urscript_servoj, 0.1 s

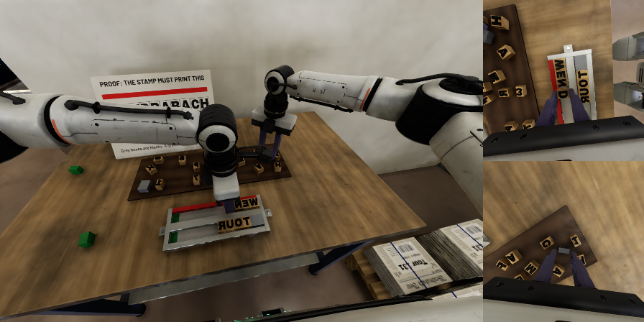R joints 94 24 -99 67 -84 85 -101, 574 -162 53, 0 0 -100, -60 -80 0, 36. L joints 98 14 -99 105 92 -80 4, 387 -3 56, 6 -2 -100, -100 -6 -5, 29. Torso joints 355. Base. Camera 150 -10 465, 69 -9 -72, -12 -99 0
servoj([1.6411, 0.4224, -1.7248, 1.1749, -1.4606, 1.4777, -1.7612]) # right
rq_move(183) # right
servoj([1.7066, 0.2487, -1.7248, 1.8383, 1.6106, -1.4045, 0.0689]) # left
rq_move(197) # left
set_torso([0.355])
set_base([0.000, 0.000, 0.0000])

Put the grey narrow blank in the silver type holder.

servoj([1.6325, 0.4242, -1.7306, 1.1867, -1.4721, 1.4653, -1.7500]) # right
servoj([1.6852, 0.2460, -1.7420, 1.8377, 1.5835, -1.3885, 0.0739]) # left
rq_move(209) # left
set_base([0.000, 0.000, -0.0002])
